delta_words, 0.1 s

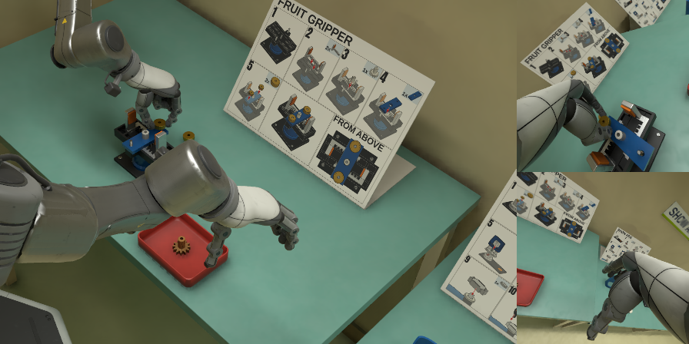R 55 876 722, 0 100 0, 89 0 46, 104, tips 9 -10 133, 25 112 135, 7 113 135, -11 113 131. L -117 1032 1165, 0 100 1, -95 0 -32, 10, tips 16 -32 134, 17 -68 135, 7 -48 68, -11 -47 60. Base. Camera 1132, 6 70 71, 100 -9 0

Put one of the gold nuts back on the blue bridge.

R right 0 tipaway 0t500500500 L down 1 away 2 cw 28 close 10t502485496i502513496m500499500r500500500 B500500500
